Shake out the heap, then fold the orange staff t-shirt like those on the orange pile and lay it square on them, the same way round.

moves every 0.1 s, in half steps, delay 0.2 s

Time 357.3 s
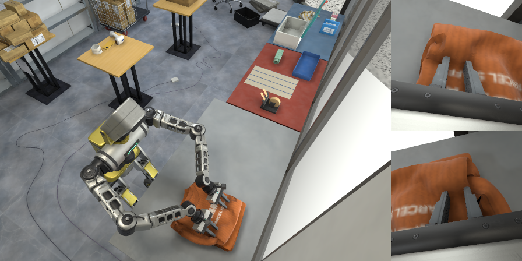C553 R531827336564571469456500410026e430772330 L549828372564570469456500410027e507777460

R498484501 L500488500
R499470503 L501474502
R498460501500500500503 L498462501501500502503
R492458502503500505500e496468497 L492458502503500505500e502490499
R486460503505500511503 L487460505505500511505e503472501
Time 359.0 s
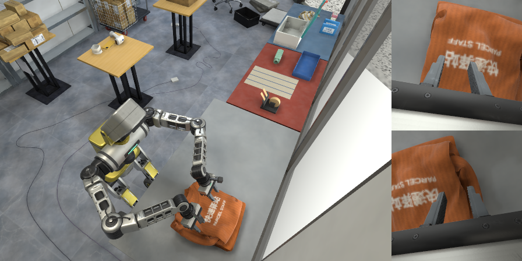C553 R511807337543588479456500410038e420757323 L531808377543588480457501410043e508765460

hold
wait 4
R513500498500500500497 L512500496
R527500495499500498495 L525500492499500498496
R538502492497502495500 L536502486497500495500
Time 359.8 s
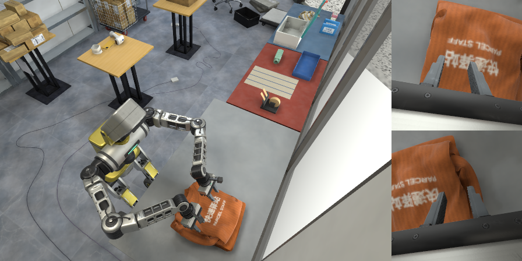C553 R512807337543588479456500410035e421757324 L532808376543588480457501410043e507765459

R548504489496502493496 L546504484496502493494
R554508488496500493500 L552504483496500493500
R555508490496500493495 L554508482495500491496
R551512490495500491500 L547510483495500491500
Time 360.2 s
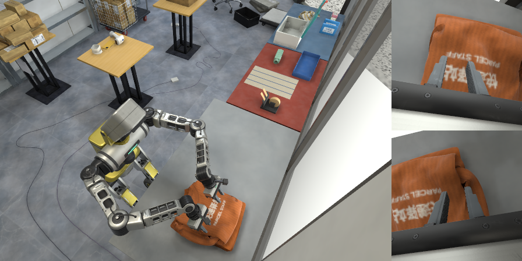C553 R523808335546586477456500410029e428759328 L542809373546586478456501410035e507766456

R546514490495500491496 L543512487495500491496
R538516490495500491500 L534514487495500491500
R529516494495500491497 L529516490495500491497
R519518497495500491500 L517516494496500493500
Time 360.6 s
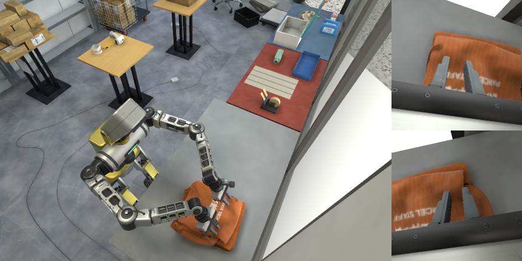C553 R533811333551582475456500410020e434763334 L551812370552582476456501410027e505768453

R510522497496500493500 L508518498497500495500
R504528498 L504526498498500496500
R502534499 L502532499
R500542500 L500540500
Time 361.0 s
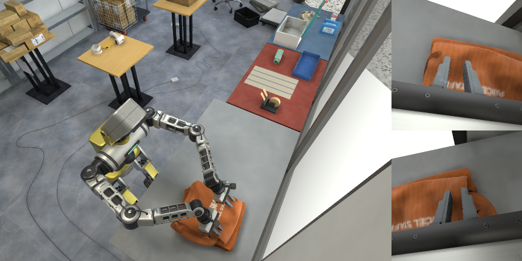C553 R536816332555579473456500410017e435766335 L554816369555579474456501410024e505771453

R500544500 L500546500
R500542500 L500544500
R500538500 L499538498
R500532500e503506505 L500530500
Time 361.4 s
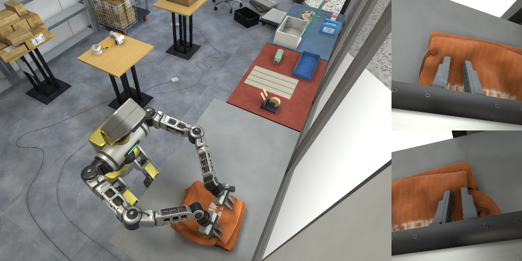C553 R536825332555579473456500410017e435770335 L554826369555579474456501410024e505775452

R500526500e502506504 L498524501
L498522501
L500522500
R500520500
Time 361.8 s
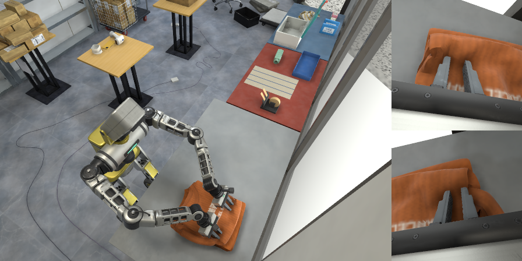C553 R536828332556578472456500410017e436771336 L554828368557578473456501410024e504777452

hold
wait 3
R500506500 L498518501
R500492500 L498512501
R500472500 L500504500
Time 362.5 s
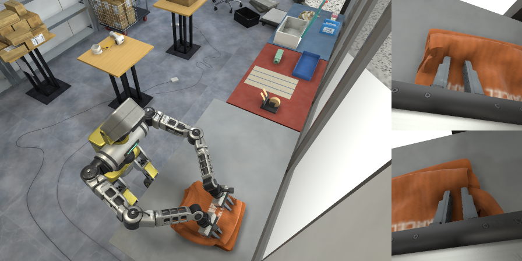C553 R536828332556578472456500410017e436771336 L554828368557578473456501410024e504777452

R500456500501500502504 L498496501
R499456498505506502500 L498490501
R495464498510514502510 L500482500
R487470493514520502500 L500478500
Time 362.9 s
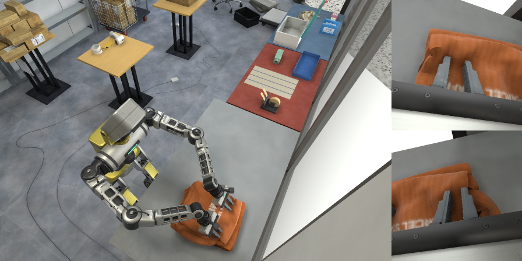C553 R536820332554580473454501411021e435767335 L554826369556579474456501410024e505776452

R478476487518524504507 L500478500
R469482480520528503500 L500480500
R465484475520528503506 L500480500
R460484475518526504500 L500482500
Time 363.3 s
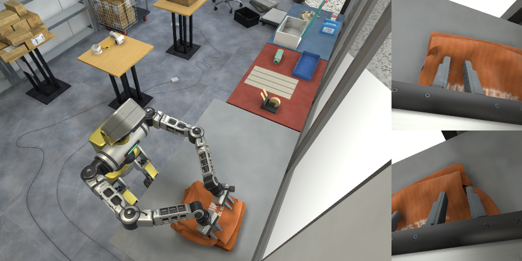C553 R531815329548584474439511422034e433764333 L554822369555579474456501410024e505774453

R458486474518526504507 L497482499
R458490474521528505500 L493482499
R460492478521528505506 L488482499500500500503
R462496483518526504500 L486482498
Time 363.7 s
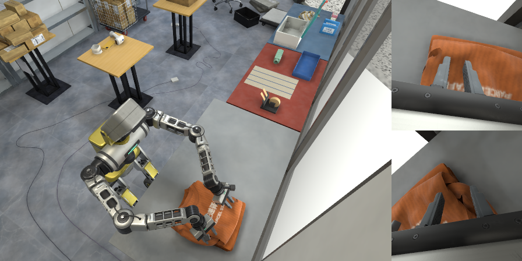C553 R522811323540589478423519439047e428762328 L553818368555579474456501410024e505771453

R466498486518526504503 L483484497
R472500489518528504500 L482486496
R477502494514530506500 L482490496
R479504497513530507500 L483496493
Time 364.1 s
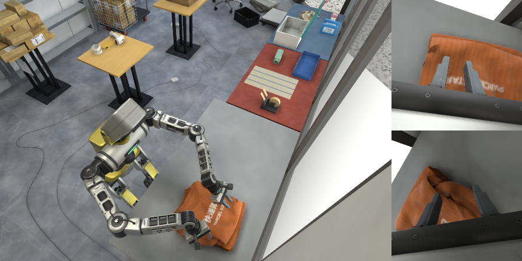C553 R514811320533593483412524459056e424762325 L549814368555579474456501410027e505770453

R479504497510530506505 L485500492502500504500
R479506497510530506500 L484502490503500505500
R479508499512530505500 L486502489503500505500
R479512499513530507500 L485502488501500506500
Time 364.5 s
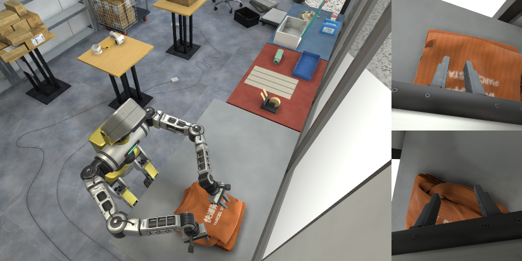C553 R509811320525596485404522483061e424762325 L546813366554580475456501410027e505769452

R479512499511530508504 L485502488501500506500
R483514502510530506500 L484504486503500505500
R483516502512532505500 L486504485504500507500
R483520502513532507500 L484506481504500507500
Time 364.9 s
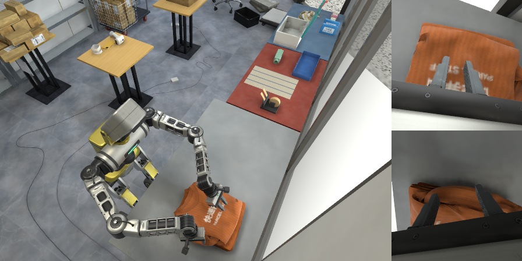C553 R505814320517598488402518508065e424763325 L542814363550583476457500410027e503769448

R484520504510530506504 L486506480503500505500
R487518505510526506500 L486506482502500504500
R490516503509522504500 L490504485502500504500
R493514504506516504500 L492504488
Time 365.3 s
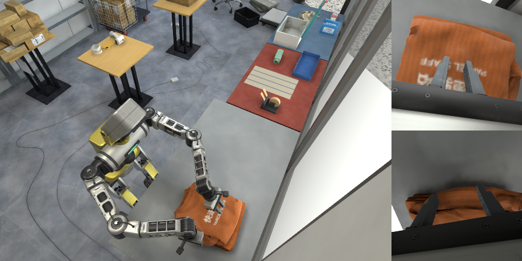C553 R502818320510599494406511532069e424765325 L539815359546586478456500410027e500769443

R495510503504510503500 L494504492501500502500
R496506502501506502500
hold
hold
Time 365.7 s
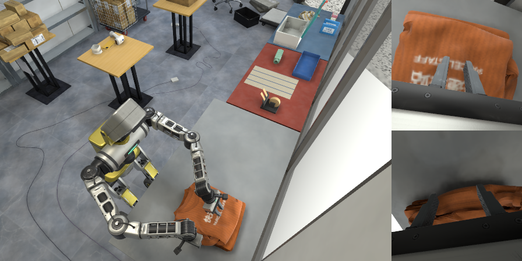C553 R500821321508600496409509541069e424766325 L538816358545587479457500410027e499769440

hold
R500504500 L500504500
R500512500 L500508500
R499520498 L501514502
R499524498 L501516502
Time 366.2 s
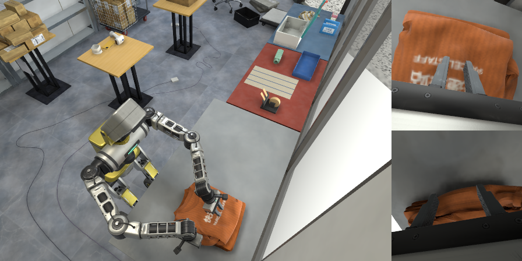C553 R500822321507600496409508541069e424767325 L538817358545587479456500410027e499770440

R501530497503500501500 L499520503
R501532497 L499522503
R500532500 L502522504
R497532499 L502522504
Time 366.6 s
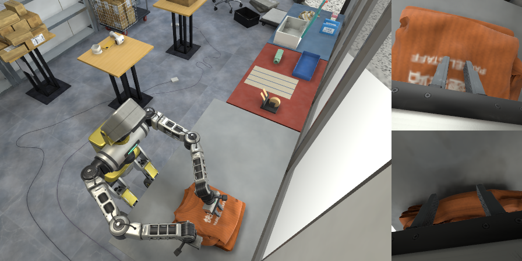C553 R500828321507600497409507541069e424770325 L538821358545587478456500410027e499772441

R499532498 L499522503
R499532498 L499522503
R499530498 L501520502
R499524498499500503500 L501516502
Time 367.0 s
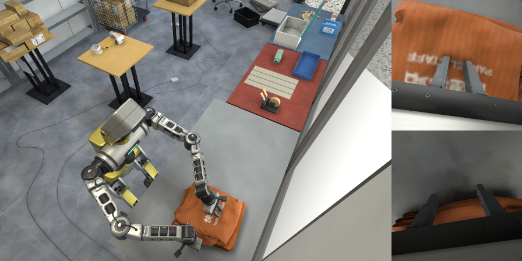C553 R500835320507600497409508541069e424773325 L538826359545587478456500410027e499774441

R500518500 L499514503
R501512502 L501512502
R504506503 L501510502
R504502504
